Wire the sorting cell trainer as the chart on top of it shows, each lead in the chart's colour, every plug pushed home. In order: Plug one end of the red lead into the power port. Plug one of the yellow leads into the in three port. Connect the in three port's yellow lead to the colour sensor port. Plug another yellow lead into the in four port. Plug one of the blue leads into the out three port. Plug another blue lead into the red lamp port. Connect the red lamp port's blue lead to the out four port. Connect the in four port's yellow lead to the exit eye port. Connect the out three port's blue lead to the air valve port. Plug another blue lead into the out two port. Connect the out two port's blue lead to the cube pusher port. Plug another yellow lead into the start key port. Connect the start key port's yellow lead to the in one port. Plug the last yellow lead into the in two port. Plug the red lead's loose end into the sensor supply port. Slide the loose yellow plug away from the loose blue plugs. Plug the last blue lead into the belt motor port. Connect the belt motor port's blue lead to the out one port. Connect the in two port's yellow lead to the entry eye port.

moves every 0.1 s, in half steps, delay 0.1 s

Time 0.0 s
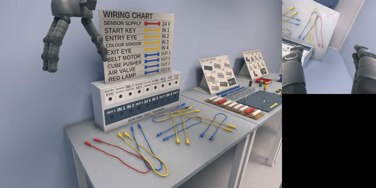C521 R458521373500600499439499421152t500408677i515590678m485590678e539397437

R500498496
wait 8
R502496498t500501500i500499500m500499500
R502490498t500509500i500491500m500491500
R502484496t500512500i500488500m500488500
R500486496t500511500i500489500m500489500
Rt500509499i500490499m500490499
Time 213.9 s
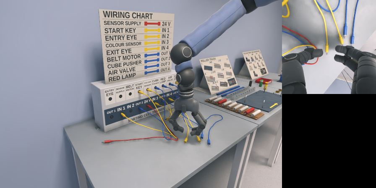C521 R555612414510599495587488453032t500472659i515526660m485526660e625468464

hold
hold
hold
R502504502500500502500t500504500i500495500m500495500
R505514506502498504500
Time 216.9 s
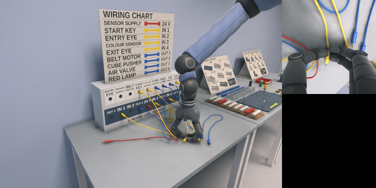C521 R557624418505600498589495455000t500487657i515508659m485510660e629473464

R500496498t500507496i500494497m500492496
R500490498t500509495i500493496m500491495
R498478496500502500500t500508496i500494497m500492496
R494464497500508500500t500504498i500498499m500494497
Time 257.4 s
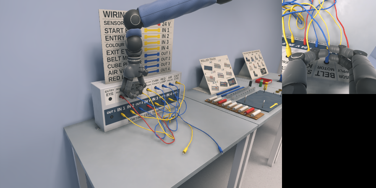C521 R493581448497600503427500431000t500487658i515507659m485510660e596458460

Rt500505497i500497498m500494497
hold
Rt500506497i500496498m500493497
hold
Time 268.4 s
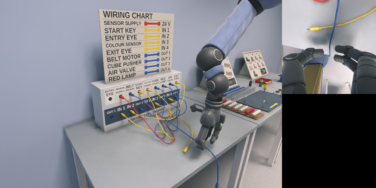C521 R570613393495600505569500573024t500477659i515523660m485523660e634473464

R513518491520494524500t500501500i500497500m500497500e579544487
R512518495518494520500t500500499i500498499m500498499
R508520497511496513500t500503498i500496499m500496499
R504518498t500502500i500497500m500497500
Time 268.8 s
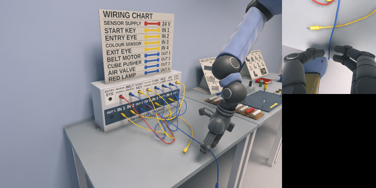C521 R572617393481597517565500576022t500477658i515521660m485521659e645481462

R500516496502500502500t500504501i500496501m500496501
R500508496i500496501m500496501
R500502496t500504500i500495500m500496500
Rt500504500i500495500m500495500
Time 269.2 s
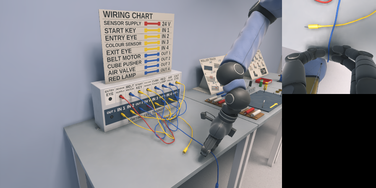C521 R572620393479596518565500576014t500481659i515517660m485517660e646483461

Rt500504500i500495500m500495500
Rt500504500i500495500m500495500
Rt500504500i500495500m500495500
Rt500504500i500495500m500495500
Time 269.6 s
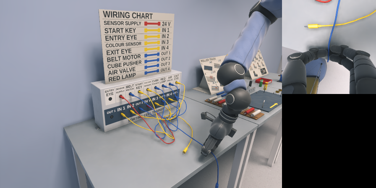C521 R572620393479596518565500576004t500485659i515511660m485511660e646483461

Rt500504500i500495500m500495500
Rt500505500i500495500m500495500
Rt500505499i500494499m500495499
Rt500502499i500498499m500498499
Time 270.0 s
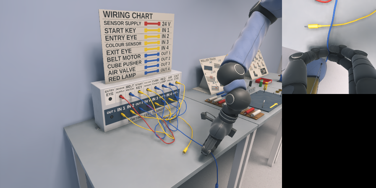C521 R572620393479596518565500576000t500488660i515508661m485508661e646483461

Rt500505496i500495497m500496497
Rt500508495i500493496m500493496
Rt500509494i500492495
Rt500508495i500493496
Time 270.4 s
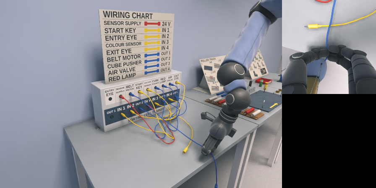C521 R572620393479596518565500576000t500489659i515506661m485506660e646483461

hold
hold
hold
hold
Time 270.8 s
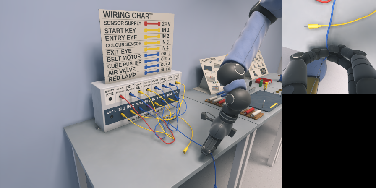C521 R572620393479596518565500576000t500489659i515506660m485505660e646483461

hold
hold
hold
hold
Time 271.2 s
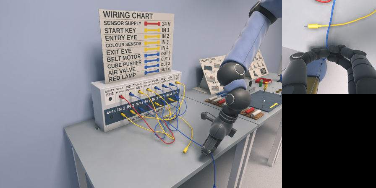C521 R572620393479596518565500576000t500489659i515506660m485505660e646483461

hold
hold
hold
hold
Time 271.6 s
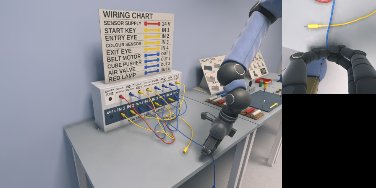C521 R572620393479596518565500576000t500489659i515506660m485505660e646483461

hold
hold
hold
hold
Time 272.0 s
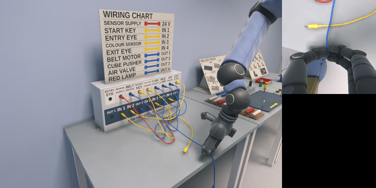C521 R572620393479596518565500576000t500489659i515506660m485505660e646483461

R500494498t500509495i500492496m500494497
R500490496t500511494i500491495m500492496
R500484496498500498500t500511493
R499480494498500496500i500490494
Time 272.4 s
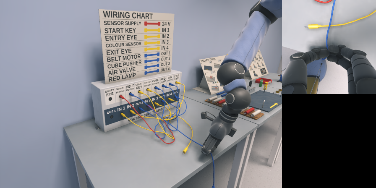C521 R572619393479596518565500576000t500490659i515506660m485505660e646482461

R497470494495500494500
R497460492493502495500
R497450490493504493500
R497444488493506489500
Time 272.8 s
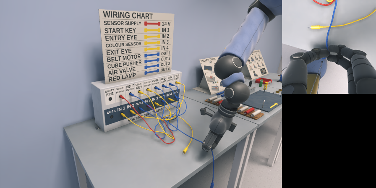C521 R572613392482597514566501575000t500490659i515506660m485504660e643478462

R497436488491508487500e455452510
R495432488491510487500
R495428488489512487500
R493428487489514487500
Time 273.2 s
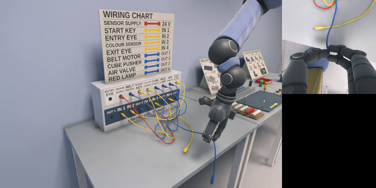C521 R571600389490599508570501571000t500490659i515506660m485504660e636468464

R493426489491514489500
R489428489491516489500
R487428491493518491500e486450505
R485430491493518493500e490448503
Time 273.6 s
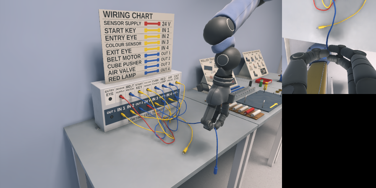C521 R570586388498600502578501563000t500490659i515506660m485504660e631458465

R485430491493518495500e498450500
R483434493496518496500
R483440493498518496500
R482446496498518496500
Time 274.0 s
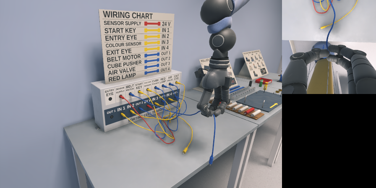C521 R567572387500600498585501552000t500490659i515506660m485504660e629449466

R484456495498516498500
R488466497500512500500
R492478497500508500500
R494486497500506500500
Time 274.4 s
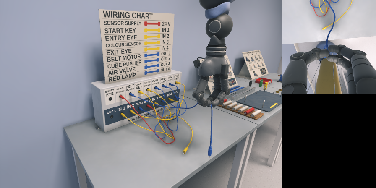C521 R564564386501600497590500543000t500490659i515506660m485504660e628444466

R498490496
hold
hold
hold
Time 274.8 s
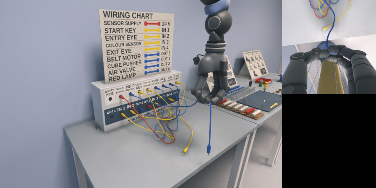C521 R563562386501600497591500541000t500490659i515506660m485504660e628444466

hold
hold
R500498496
hold
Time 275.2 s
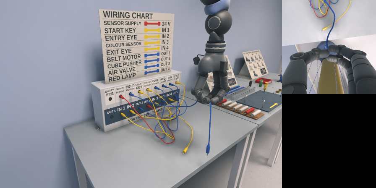C521 R563562386501600497591500541000t500490659i515506660m485504660e628444466

hold
hold
hold
R494498497500502500500
R486500495500506500500
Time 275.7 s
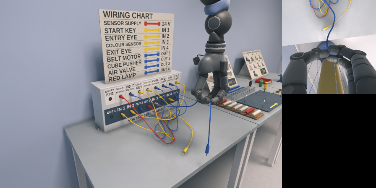C521 R563563386501600497591500541000t500490659i515506660m485504660e628444466

R475500494500512500500e482496498
R463500495502516500500
R449500495502522500500
R439500491500528500500
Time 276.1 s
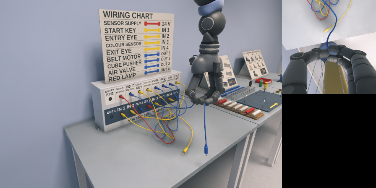C521 R555563386501600498595500530000t500490659i515506660m485504660e619443465

R427500491500534502500
R417502490502538502500e423478487
R409504490502540502500e410464480
R405502493502540500500e416472480
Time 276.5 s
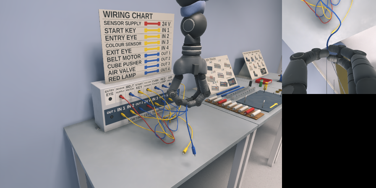C521 R538564384500600498600500504000t500490659i515506660m485504660e601439462

R409504492502540500500
R409504490502542502500
R411508490502542502500
R409508490502542502500
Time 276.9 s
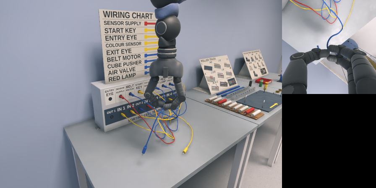C521 R519566383501600499596499474000t500490659i515506660m485504659e585440457

R409510490502540502500
R407512488502540502500e435516474
R409514488502540502500e437514474
R415514490502538502500
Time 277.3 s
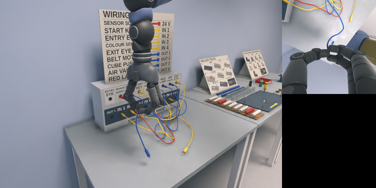C521 R499569381501600499584499446000t500490659i515506660m485504659e570442451

R425518493502534502500
R437524494502530502500
R453524496500524502500
R470528497500520502500
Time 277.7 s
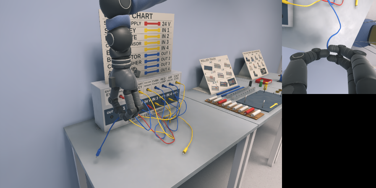C521 R485574380501600500571499429000t500490659i515506660m485504659e560448445

R488532499502514502500
R506536499502508502500
R522540504
R533544507500502502500e521526512
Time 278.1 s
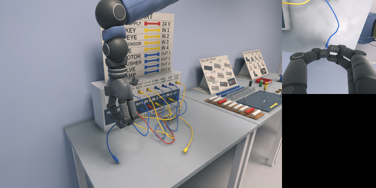C521 R485582381501600500565500424000t500490659i515506660m485504659e560453445

R541548508e528526516
R547548510e532534515
R547546510
R551552509
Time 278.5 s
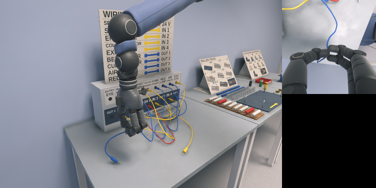C521 R494592383500600500565500424000t500490659i515506660m485504659e566459448

R549552512e546550518
R549550512e548554516
R551552511e543542514
R551552509500500500500e539534512
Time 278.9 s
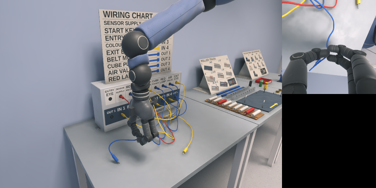C521 R505604386500600500565500424000t500490659i515506660m485504659e575468452

R549548510
R547544510
R547540512
R545538510
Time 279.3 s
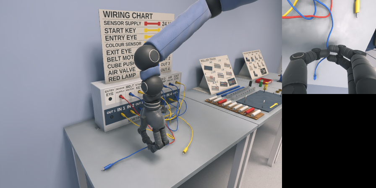C521 R515614389500600500565500424000t500490659i515506660m485504659e583474454

R543532510
R541528506
R533520505
R529514505
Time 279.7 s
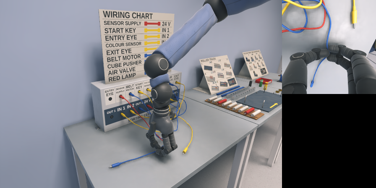C521 R523621391500600500565500424000t500490659i515506660m485504659e590478456

R522508504
R516506501
R510502499
R506500499
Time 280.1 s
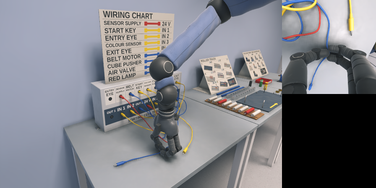C521 R527623392500600500565500424000t500490659i515506660m485504659e593479456

hold
hold
R500498498
hold
hold
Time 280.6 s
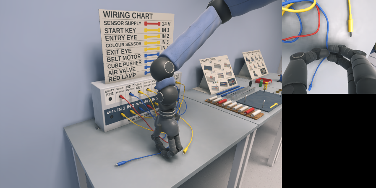C521 R527623392500600500565500424000t500490659i515506660m485504659e593479456

hold
Rt500509494i500492495m500494496
Rt500502496i500500497m500502498
Rt500494499i500508499m500510500
Rt500491500i500511500m500513501
Rt500491501i500511501m500513502
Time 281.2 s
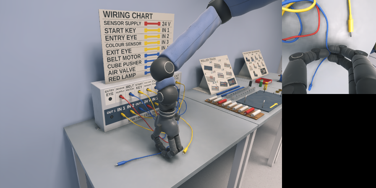C521 R527623392500600500565500424004t500486657i515512659m485512659e593479456

Rt500495501i500506501m500507501
Rm500502500
hold
Rm500499500
Rt500501500
R502496498
R502492498
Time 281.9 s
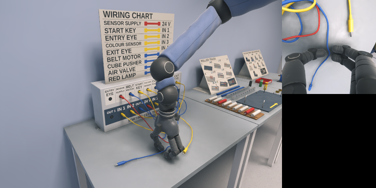C521 R527623392500600500565500424014t500481658i515518660m485517660e593479456

R498482496
R491470495500502500500e492480501
R479456490500504500500t500491500i500508500m500509500
R463442485500506500500i500509500
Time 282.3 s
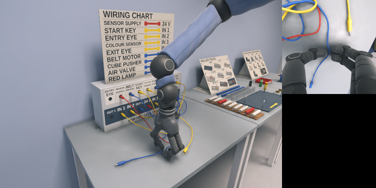C521 R526619392500600500564500423014t500481658i515518660m485517660e592476457

R442440479500510498500t500492500
R419448471502514498500
R402466465502516500500
R392482462500516500500e408498460
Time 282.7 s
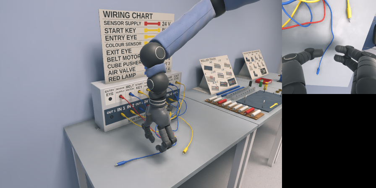C521 R512608387500600500558500418031t500472658i515526660m485526660e579472453

R390496462500516500500
R394504463500514500500
R413514468500512500500
R434520476502510502500
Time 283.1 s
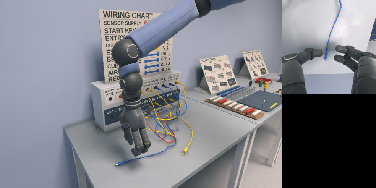C521 R490608380501600499548499412032t500472658i515527660m485526660e561474443

R460522484502506502500
R483518491
R496510496500502502500
hold
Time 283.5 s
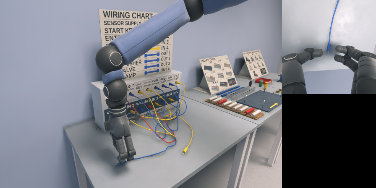C521 R483612377501600500545500411032t500472658i515527660m485526660e556478439

R500500498
hold
hold
hold
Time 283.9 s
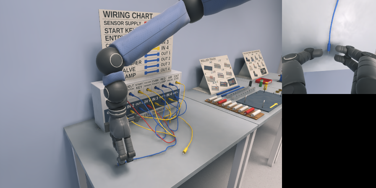C521 R482613377501600500544500410032t500472658i515527660m485526660e556478439

hold
hold
R500496500
hold
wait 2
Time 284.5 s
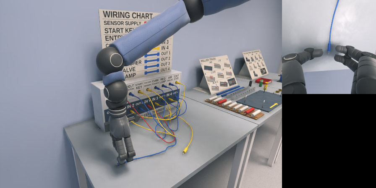C521 R482613377500600500544500410032t500472658i515527660m485526660e556478439

R506506499t500507500i500495500m500495500
R512514501
R518524504500502500500i500495500m500495500
R523530506t500503500i500495500m500495500
R520532504i500495500m500495500e510514503
